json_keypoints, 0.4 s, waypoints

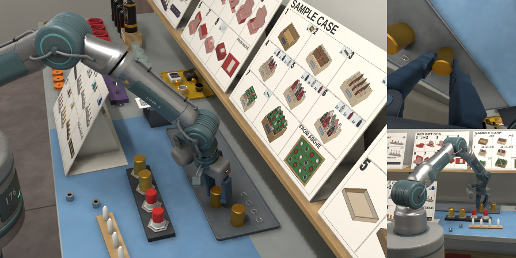R 747 -5 37, 15 22 -96, -79 61 1, 36. Base. Camera 713 -993 881, -2 84 -54, 100 4 2
{"arm": {"points": [728.3, -31.2, 152.9, 768.9, -22.0, 36.9, 724.8, 11.9, 37.6]}, "base": [0.0, 0.0, 0.000]}

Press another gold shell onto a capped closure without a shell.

{"arm": {"points": [714.6, -33.4, 197.2, 741.2, -13.5, 81.5, 725.1, -1.1, 81.7]}, "base": [0.2, 0.0, 0.000]}
